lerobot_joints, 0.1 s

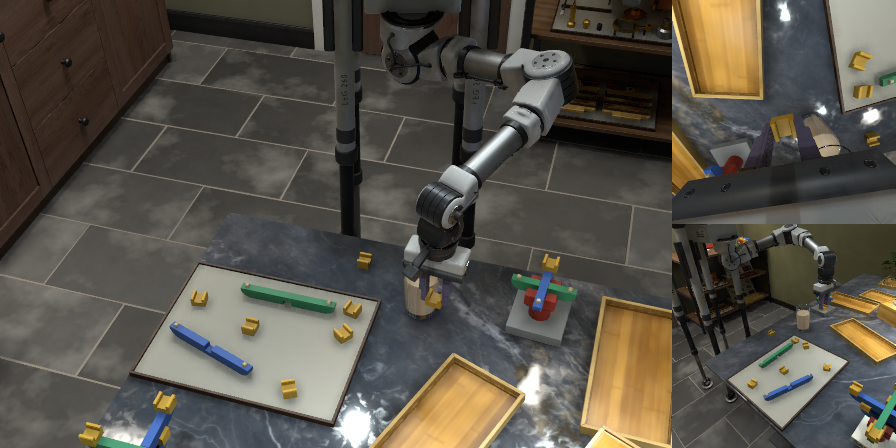R joints -52 105 100 97 76 79 -22, 767 38 151, 0 0 -100, -36 -93 0, 29. Torso joints 566. Base. Camera 1881 -45 1358, -73 -6 -68, -5 100 -4
{"j1.pos": -52.0, "j2.pos": 105.4, "j3.pos": 99.8, "j4.pos": 97.3, "j5.pos": 75.7, "j6.pos": 78.6, "j7.pos": -21.6, "grip.pos": 26, "t1.pos": 566.3, "forward.pos": 0.0, "left.pos": 0.0, "turn_left.pos": 0.0}

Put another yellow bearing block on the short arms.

{"j1.pos": -57.5, "j2.pos": 105.8, "j3.pos": 99.1, "j4.pos": 96.4, "j5.pos": 75.0, "j6.pos": 79.5, "j7.pos": -15.7, "grip.pos": 18, "t1.pos": 566.3, "forward.pos": -0.1, "left.pos": 0.1, "turn_left.pos": 0.0}
